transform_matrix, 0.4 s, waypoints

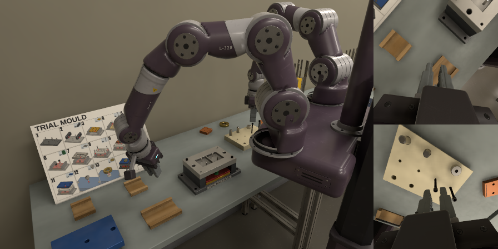R 387 -298 109, 0 0 -100, 45 -89 0, 18. L 393 334 149, 12 -39 -91, -96 -30 0, 14. Base. Camera -158 729 644, 63 -64 -44, -73 -68 -5
right matrix: 0.893 0.450 -0.001 0.387 0.450 -0.893 -0.001 -0.298 -0.001 0.001 -1.000 0.109; gripper: 0.018
left matrix: 0.271 -0.955 0.120 0.393 -0.871 -0.296 -0.392 0.334 0.410 0.001 -0.912 0.149; gripper: 0.014
base: 0.000 0.000 0.000

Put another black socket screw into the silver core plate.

right matrix: 0.893 0.450 0.000 0.388 0.450 -0.893 -0.001 -0.297 -0.001 0.001 -1.000 0.091
left matrix: 0.271 -0.955 0.121 0.393 -0.870 -0.296 -0.393 0.334 0.411 0.001 -0.912 0.149
base: 0.000 0.000 0.001
